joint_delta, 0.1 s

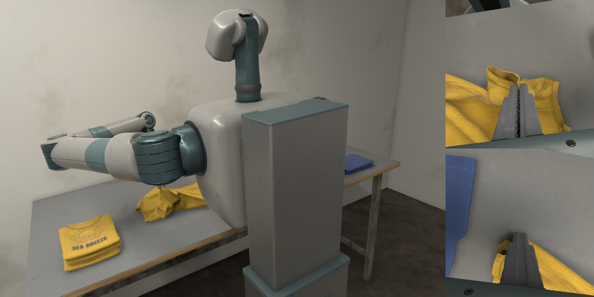R joints 72 37 -95 134 -112 89 -82, 402 -137 23, 0 0 -100, 1 100 0, 0. L joints 83 31 -86 100 104 -99 70, 510 129 134, -38 0 -93, 1 100 0, 2. Torso joints 701. Base. Camera -577 422 665, 83 -44 -34, -49 -87 -8

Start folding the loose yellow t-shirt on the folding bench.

R495499497492494496495501 L501500500500500499501498 B500500500
